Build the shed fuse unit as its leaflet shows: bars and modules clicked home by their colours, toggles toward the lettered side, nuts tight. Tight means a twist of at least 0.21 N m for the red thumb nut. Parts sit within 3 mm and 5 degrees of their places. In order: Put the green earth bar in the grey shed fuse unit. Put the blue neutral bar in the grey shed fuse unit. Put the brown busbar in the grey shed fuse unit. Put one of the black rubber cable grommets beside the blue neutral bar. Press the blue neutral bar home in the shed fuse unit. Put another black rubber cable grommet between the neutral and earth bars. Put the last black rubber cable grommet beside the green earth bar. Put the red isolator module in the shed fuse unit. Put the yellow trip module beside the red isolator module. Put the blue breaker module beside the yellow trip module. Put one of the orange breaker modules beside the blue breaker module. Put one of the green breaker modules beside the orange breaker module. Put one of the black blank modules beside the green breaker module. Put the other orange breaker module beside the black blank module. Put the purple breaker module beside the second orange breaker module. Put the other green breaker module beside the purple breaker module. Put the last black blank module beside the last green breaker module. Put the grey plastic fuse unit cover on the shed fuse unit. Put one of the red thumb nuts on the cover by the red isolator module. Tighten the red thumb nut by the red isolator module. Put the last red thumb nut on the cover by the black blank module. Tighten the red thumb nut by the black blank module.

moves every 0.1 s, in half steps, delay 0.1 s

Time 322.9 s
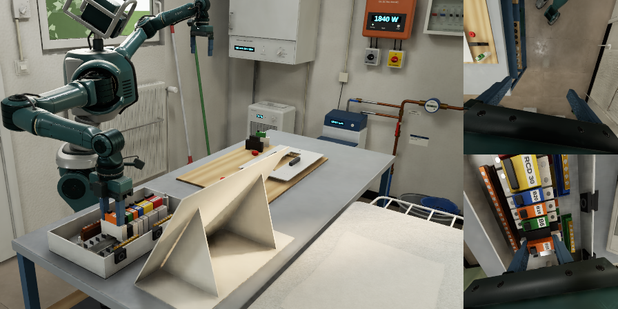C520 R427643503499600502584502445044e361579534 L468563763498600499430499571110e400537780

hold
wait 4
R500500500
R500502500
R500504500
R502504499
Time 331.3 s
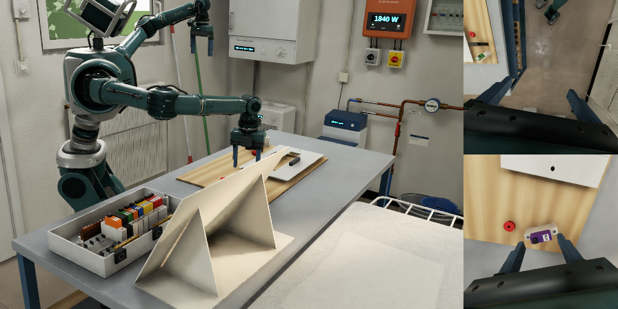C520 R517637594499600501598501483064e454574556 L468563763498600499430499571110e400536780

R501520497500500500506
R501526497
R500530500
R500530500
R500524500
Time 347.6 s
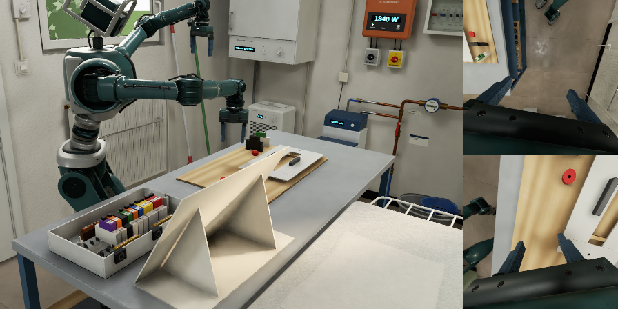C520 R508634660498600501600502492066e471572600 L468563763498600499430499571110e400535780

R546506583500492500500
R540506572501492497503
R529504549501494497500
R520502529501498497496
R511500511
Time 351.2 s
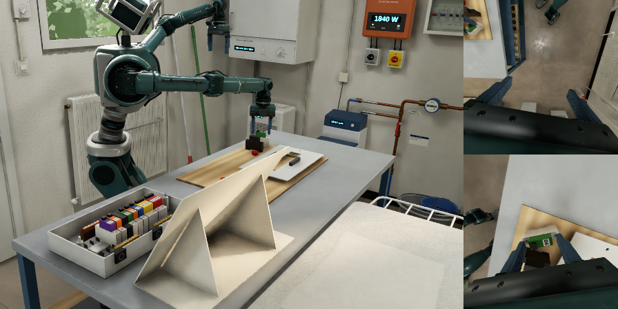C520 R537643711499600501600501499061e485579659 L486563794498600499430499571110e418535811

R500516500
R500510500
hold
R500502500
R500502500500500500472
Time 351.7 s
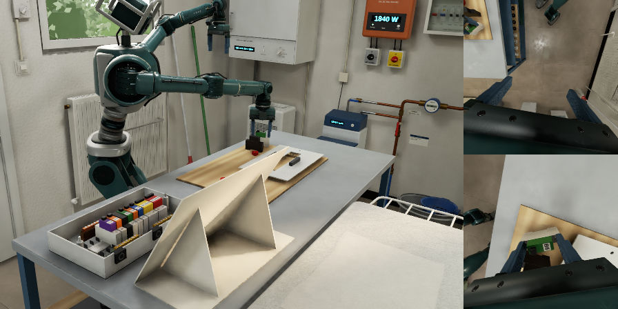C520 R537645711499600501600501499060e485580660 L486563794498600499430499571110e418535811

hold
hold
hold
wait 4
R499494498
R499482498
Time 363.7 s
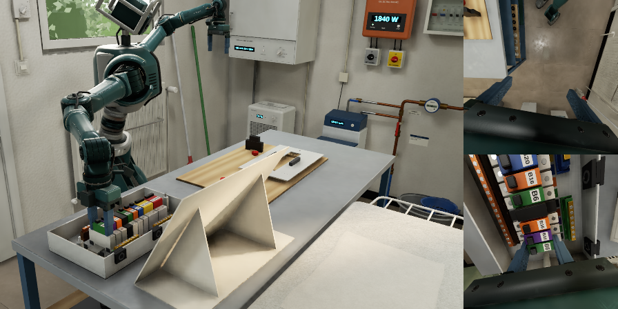C520 R421645495500600501584501445044e390583561 L486563794498600499430500572110e418535811

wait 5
R500510500
R501506502
R501502502
R501498502
hold
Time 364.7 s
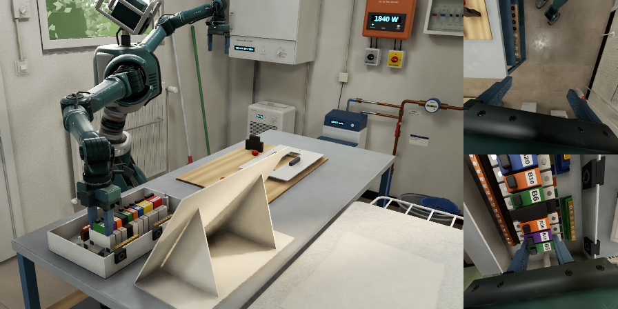C520 R421645495500600501584501445044e389582562 L486563794498600499430499571110e418535811

hold
R503496501
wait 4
R501498502500500500514
R501498502500500500512
R500498500
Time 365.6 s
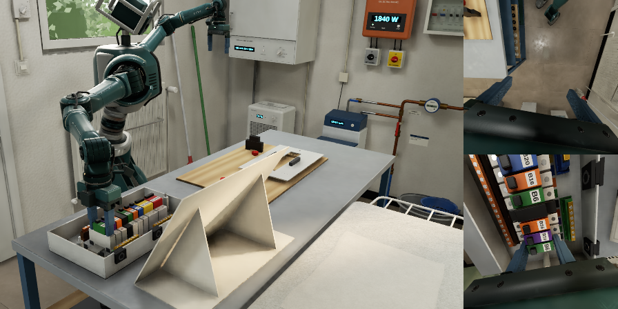C520 R422645495500600501584501446056e389582562 L486563794498600499430499571110e418535811

hold
hold
hold
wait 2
R500492500
R500482500
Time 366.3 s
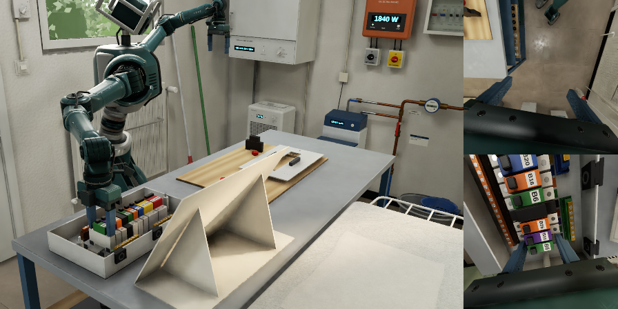C520 R422644495500600502584501445056e389582561 L486563794498600499430499571110e418535811

R500466500
R501454502
R504456511e488490502
R511466524e479496506
R523482545e466502513
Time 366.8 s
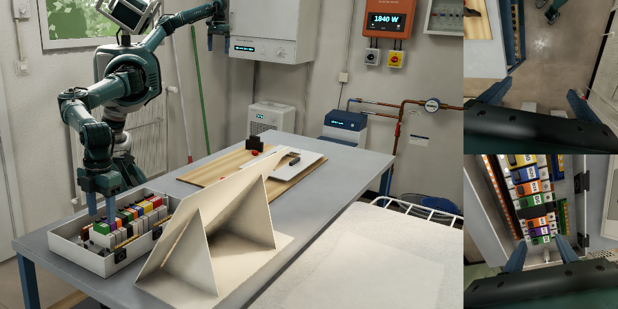C520 R423634497500600501584501445056e387579562 L486563794498600499430499571110e418536811

R533494565e463504514
R543498580e463506516
R549502590e469506514
R552500593e476506511
R551500596502500499504e484506508
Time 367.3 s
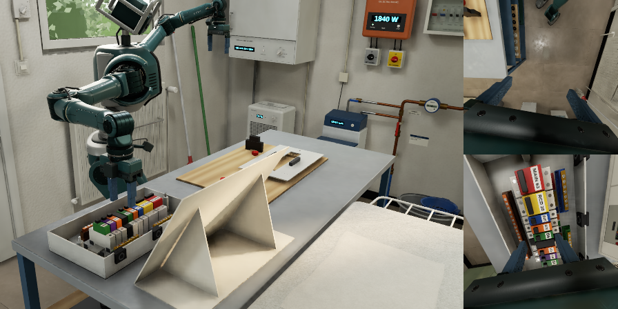C520 R434633517499600501584501445056e378580566 L486563794498600499430499571110e418536811

R552500598e489506506
R552502598502500499497e498504501
R552502598e506504498
R551500596e513504495
R552500598e518500491
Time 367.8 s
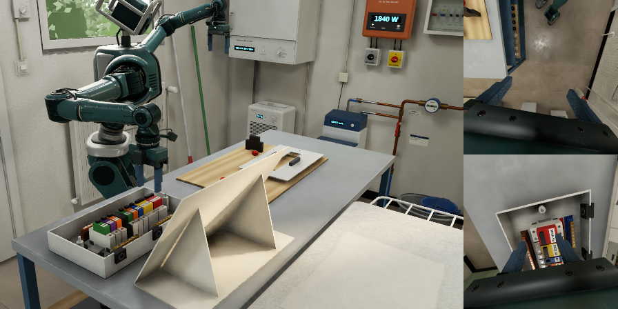C520 R447633543500600501584501445057e377581566 L487563794498600499430499572110e418535811

R552502598e529500487
R552500598e537500484
R551500596500498500505e542496482
R551504596e554498479
R552500593e563494480
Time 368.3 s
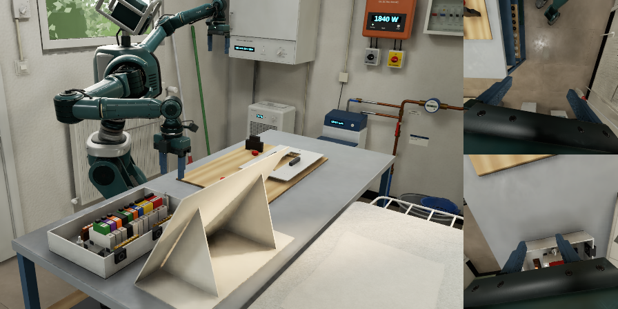C520 R461634568499600500584501446062e387581562 L486563794498600499430499572110e418536811

R551500594502500499497e570492482
R551500596e579488483
R549502597e589488486
R550500599
R552500598
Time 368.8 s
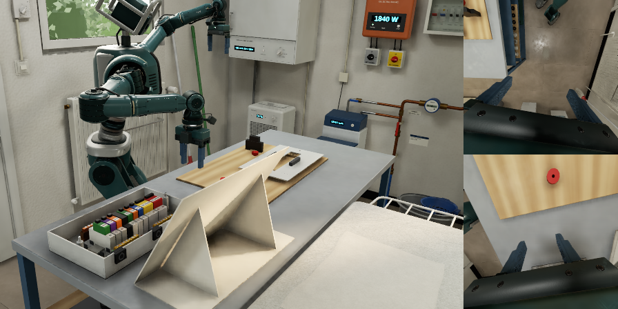C520 R474634593500600501584501446059e409577558 L486563794498600499430499572110e418536811

R551500596
R551500596
R551500596502498499505
R552500598e613478534
R552500598e611476546
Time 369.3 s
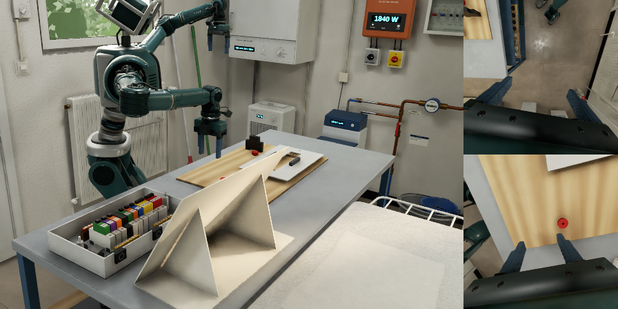C520 R487634618499600501585501447064e439573563 L486563794498600499430499572110e418535811

R553500595500500500497e608478553
R553500595e602484562
R551500596e595488569
R549502597e585490573
R549500595
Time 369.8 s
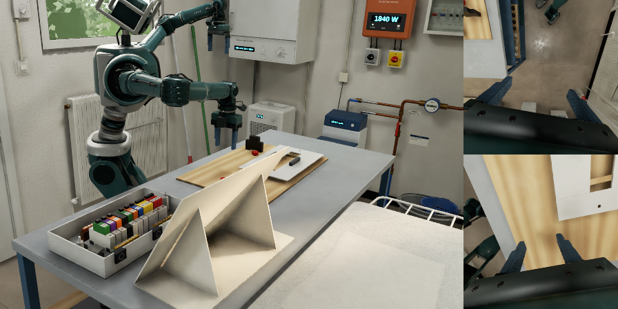C520 R501634644499600501585501447061e465568579 L486563794498600499430499571110e418536811

R551498596
R549500597
R551500596502498499505
R551500596
R551500596501500497497
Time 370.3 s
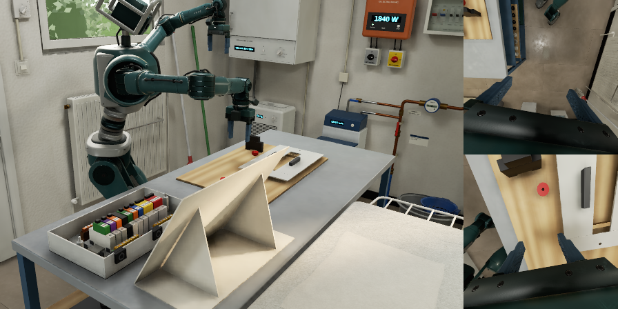C520 R514634669499600501585502447066e482568603 L486563794498600499430499572110e418536811

R551504596499500498500
R552506593
R546510583
R540514572
R527510550
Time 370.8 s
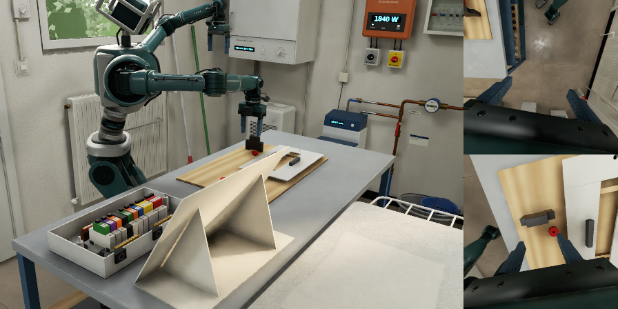C520 R526636692499600501585501447063e489571629 L486563794498600499430499571110e418536811

R518504532
R509502514
hold
hold
hold
hold
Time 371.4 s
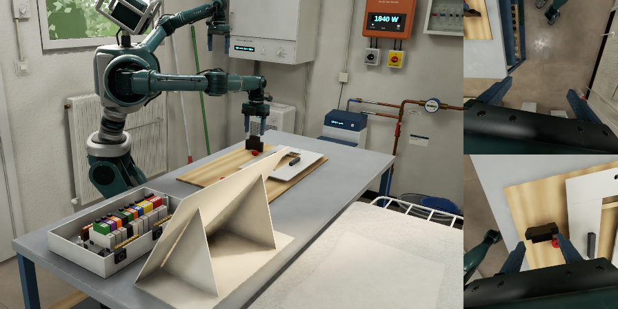C520 R528637696500600501585501447063e489572634 L486563794498600499430499572110e418536811

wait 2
R503504497500500500503
R505510496500500500497
R503520497
R502526499
R500528500
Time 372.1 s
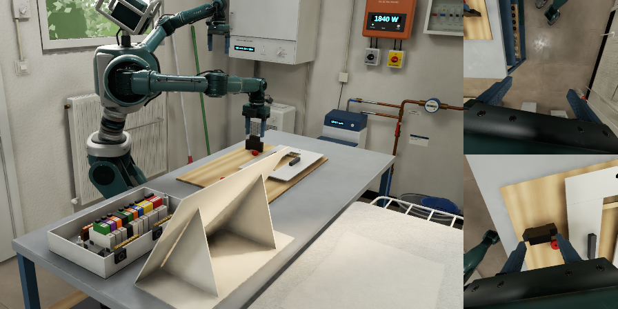C520 R529640695500600501585501447060e489574634 L486563794498600499430499572110e418536811

R500528500
R500522500
R500514500
R500506500
hold
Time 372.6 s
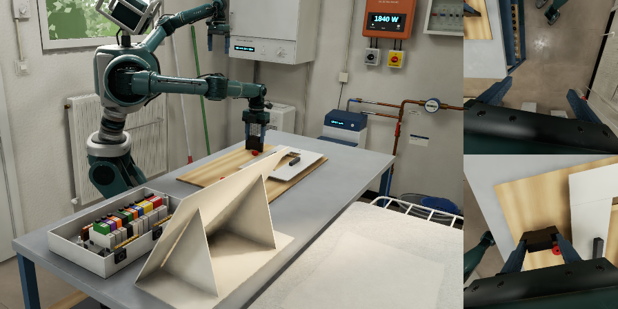C520 R529645695500600501585501447060e489576634 L486563794498600499430499571110e418536811

R500500500500500500472
hold
hold
hold
hold
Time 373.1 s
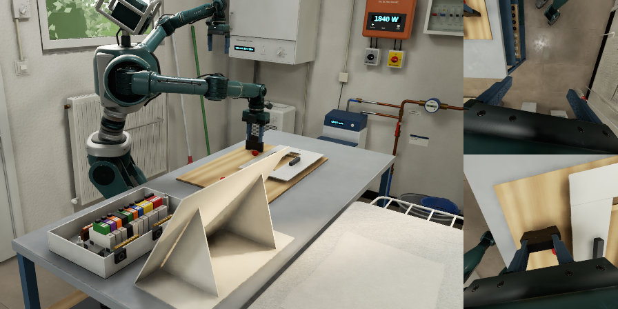C520 R529645695499600501585501447044e489576634 L486563794498600499430499571110e418536811

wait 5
R500492500
R500482500
R500462500
R500446500
R500430500
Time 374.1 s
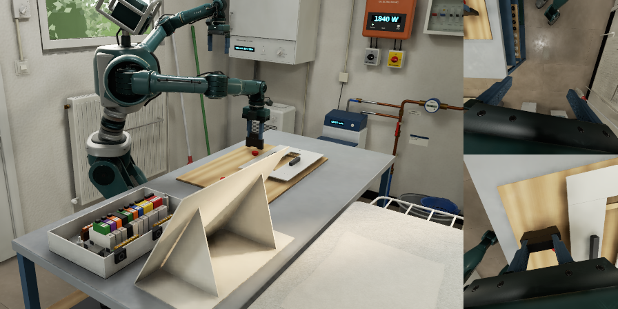C520 R529638695500600501585501447044e489573634 L486563794498600499430499572110e418536811

R499428496e498456494
R492438484
R483454466
R469476441
R459488419
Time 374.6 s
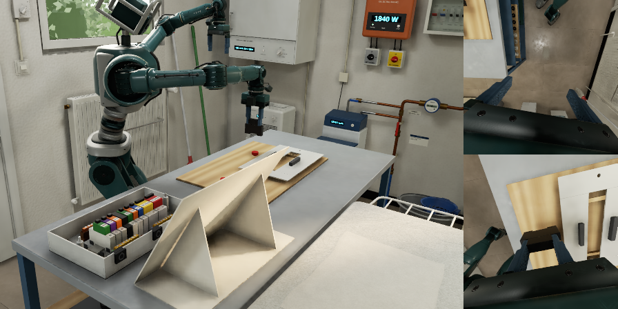C520 R526624689500600501585501447044e488565625 L486563794498600499430499571110e418535811

R449496406
R447500405
R446502403
R448502402
R448500402501502502500
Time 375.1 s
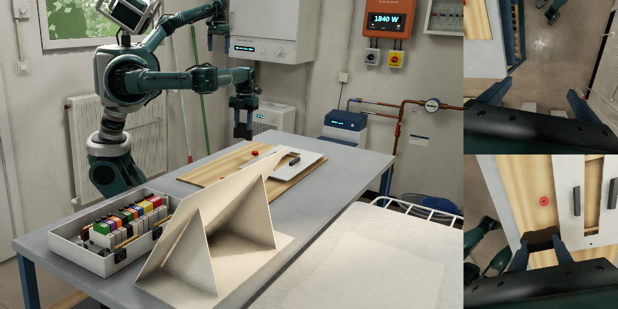C520 R512624664500600501585501447044e479564598 L486563794498600499430499572110e418535811

R447500400
R448500402
R446500403
R446500403
R448500402
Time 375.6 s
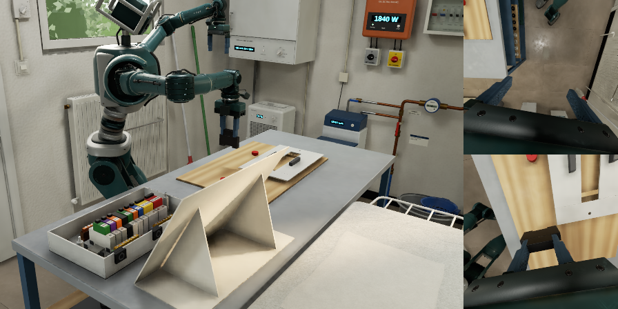C520 R498624639500600502585501447044e460567575 L486563794498600499430499571110e418535811

R447500400
R448498402
R449498404
R449500406
R447500405498502501500
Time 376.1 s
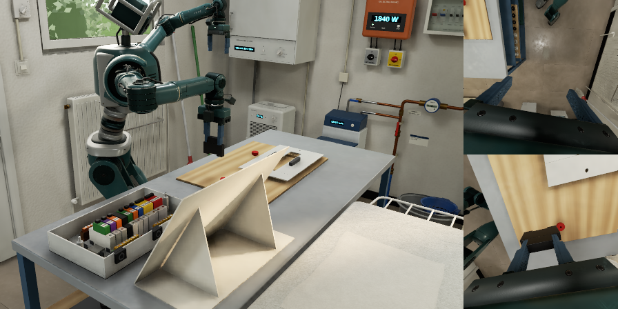C520 R485623613500600502585501447044e432572561 L486563794498600499430499571110e418535811

R446500403e390530482
R446500403e391534490
R448500402e397532498
R448500402e404526506
R450500401e412524512
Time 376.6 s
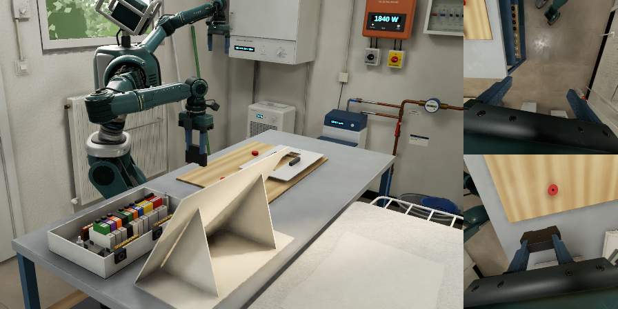C520 R471623588500600502584501446044e404580558 L486563794498600499430499572110e418536811

R450500401e416510515
R450500401e423492516
R448500402e432476517
R449498404
R448498402
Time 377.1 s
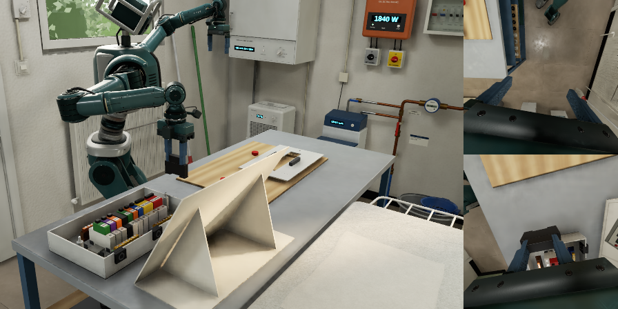C520 R457623562500600502584501446044e385579563 L486563794498600499430499572110e418535811

R446500403
R447500405e469500514
R446500403498502501500e476502511
R449500404e486500508
R449500404e494496502
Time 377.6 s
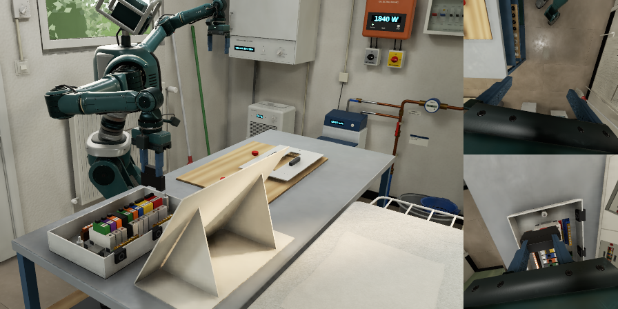C520 R443623537500600502584501445044e377579566 L486563794498600499430499572110e418535811

R448500402e500496500
R449498404e511496494
R451498405e516490492
R451500403e525490486
R450500401e533490485
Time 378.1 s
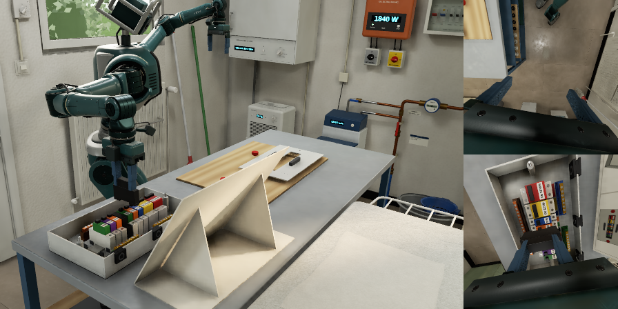C520 R430623511500600502584501445044e379577565 L486563794498600499430499571110e418536811

R449500406e542492482
R455500414
R462506429498502501500
R476514449
R488526468
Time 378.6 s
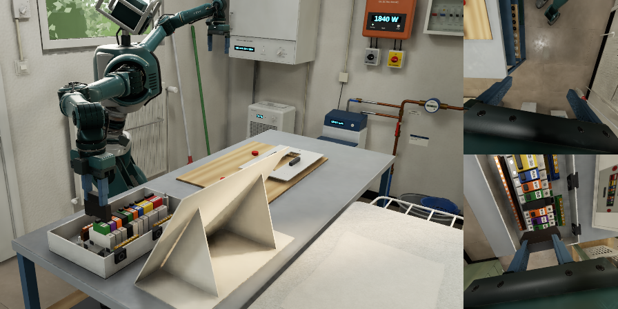C520 R418624492500600502583501444044e391575561 L486563794498600499430499571110e418535811

R496540484
R500550494
R502550499
R502544499
R503532501
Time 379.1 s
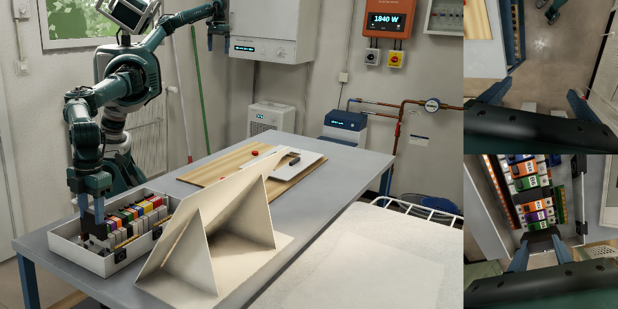C520 R418636489500600501583501444044e394578560 L486563794498600499430499571110e418535811

R503522501
R501512502
R501508502
R501506502
R501506504
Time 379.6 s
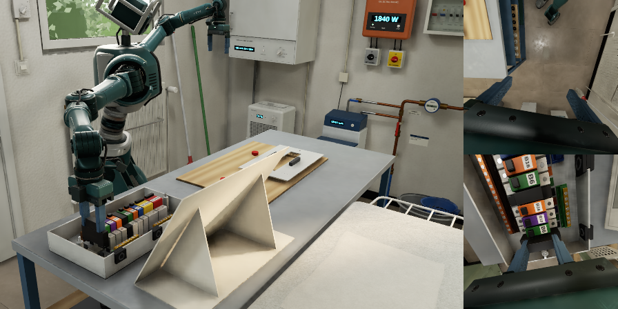C520 R418640490500600501583501444044e394580560 L486563794498600499430499571110e418535811

R501506502
R501504502
R500504500
hold
hold
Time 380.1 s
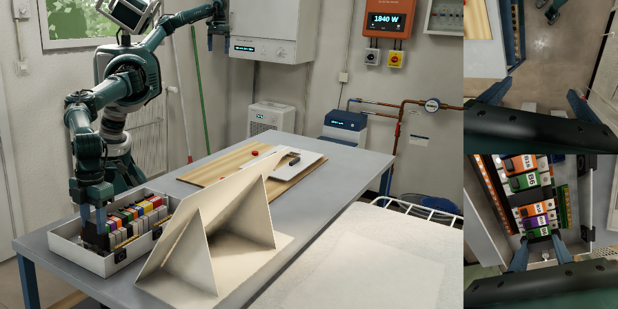C520 R418641490500600501583501444044e393580560 L486563794498600499430499572110e418535811

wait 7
R502502499
R502504499
R502506499
R500506500
R500504500
